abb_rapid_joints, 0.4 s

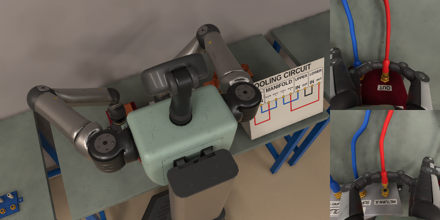R joints 90 11 -123 114 -59 -14 98, 362 -42 30, 1 0 -100, -3 100 0, 8, tips 0 -16 128, 23 89 140, 0 10 130, -23 88 140. L joints 89 33 -125 119 -59 -17 81, 380 163 28, 1 0 -100, 0 100 0, 8, tips 0 16 128, 23 -98 133, 0 -10 129, -23 -98 133. Torso joints 851. Base. Camera -386 194 1372, 52 -17 -84, -37 -93 -4
T_ROB_R: MoveAbsJ [89.6,11.4,-123.2,114.3,-59.2,-14.4,97.8], vmax, fine, tool0;
T_ROB_R: g_MoveTo 8.0;
T_ROB_R: Set_thumb [0.0,-15.7,128.0];
T_ROB_R: Set_index [23.0,89.0,140.1];
T_ROB_R: Set_middle [0.0,10.1,129.6];
T_ROB_R: Set_ring [-23.0,88.4,140.4];
T_ROB_L: MoveAbsJ [89.4,33.3,-124.8,119.2,-58.6,-17.3,81.5], vmax, fine, tool0;
T_ROB_L: g_MoveTo 7.9;
T_ROB_L: Set_thumb [0.0,15.7,127.7];
T_ROB_L: Set_index [23.0,-98.0,133.2];
T_ROB_L: Set_middle [0.0,-9.9,129.3];
T_ROB_L: Set_ring [-23.0,-97.7,133.3];
Set_torso [851.3];
Set_base [0.0,0.0,0.0];

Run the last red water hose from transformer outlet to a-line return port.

T_ROB_R: MoveAbsJ [89.6,11.5,-123.2,114.2,-59.1,-14.3,97.6], vmax, fine, tool0;
T_ROB_R: g_MoveTo 0.0;
T_ROB_R: Set_thumb [0.0,-2.6,121.0];
T_ROB_R: Set_index [23.0,88.8,140.3];
T_ROB_R: Set_middle [0.0,-9.2,118.0];
T_ROB_R: Set_ring [-23.0,88.8,140.0];
T_ROB_L: MoveAbsJ [89.5,33.2,-124.6,118.5,-58.5,-17.1,80.9], vmax, fine, tool0;
T_ROB_L: g_MoveTo 0.0;
T_ROB_L: Set_thumb [0.0,3.4,120.8];
T_ROB_L: Set_index [23.0,-98.6,133.2];
T_ROB_L: Set_middle [0.0,9.0,117.0];
T_ROB_L: Set_ring [-23.0,-97.9,133.1];
Set_base [-0.2,0.0,0.0];
